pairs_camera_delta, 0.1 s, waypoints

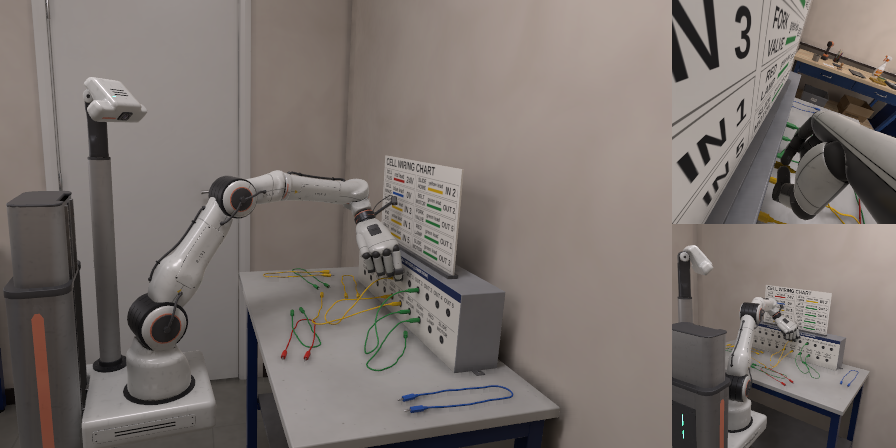R 175 167 1446, 27 93 26, 21 21 -96, 0, tips 24 53 154, 26 78 157, 9 64 88, -15 61 79, -31 59 72. Base. Camera 573, 4 -98 -20

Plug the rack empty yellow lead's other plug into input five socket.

position x=+9 y=-1 z=+3 rotation rx=-0.1 ry=-0.2 rz=-0.1 thumb thumb_x=+5 thumb_y=+21 thumb_z=-12 index index_x=+4 index_y=-19 index_z=-12 middle middle_x=+0 middle_y=+0 middle_z=+0 ring ring_x=+0 ring_y=+1 ring_z=-1 little little_x=+1 little_y=+0 little_z=+1 | base forward=+0 left=+0 turn_left=+0.0
